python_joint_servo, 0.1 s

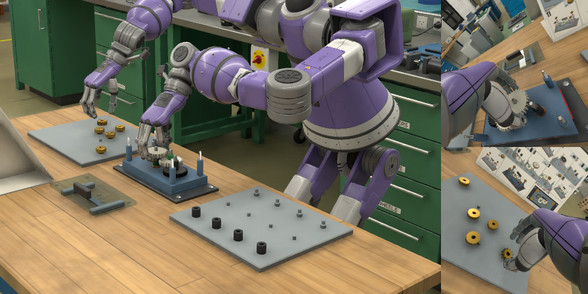R joints 59 99 -49 120 64 -37 38, 439 -405 52, 2 0 -100, 100 1 2, 41, tips 15 19 125, 24 75 125, 6 75 126, -10 40 66. L joints 105 17 -83 105 40 -102 95, 523 -16 70, 1 0 -100, -97 -26 -1, 51, tips 15 -12 124, 24 -79 125, 7 -79 126, -10 -43 56. Torso joints 405. Base. Camera 1408 1311 662, -59 -73 -34, -78 63 1
right.servo_j([1.038, 1.735, -0.862, 2.091, 1.122, -0.654, 0.670])
right.gripper.move(0.041)
right.move_thumb(0.015, 0.019, 0.125)
right.move_index(0.024, 0.075, 0.125)
right.move_middle(0.006, 0.075, 0.126)
right.move_ring(-0.010, 0.040, 0.066)
left.servo_j([1.825, 0.294, -1.443, 1.828, 0.706, -1.783, 1.662])
left.gripper.move(0.051)
left.move_thumb(0.015, -0.012, 0.124)
left.move_index(0.024, -0.079, 0.125)
left.move_middle(0.007, -0.079, 0.126)
left.move_ring(-0.010, -0.043, 0.056)
torso.move(0.405)
base.move(0.000, 0.000, 0.000)

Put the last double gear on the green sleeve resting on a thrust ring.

right.move_index(0.023, 0.075, 0.125)
right.move_middle(0.006, 0.075, 0.125)
left.servo_j([1.833, 0.294, -1.434, 1.831, 0.716, -1.792, 1.657])
left.gripper.move(0.054)
left.move_thumb(0.016, -0.012, 0.124)
left.move_index(0.024, -0.082, 0.125)
left.move_middle(0.007, -0.081, 0.126)
left.move_ring(-0.010, -0.042, 0.056)
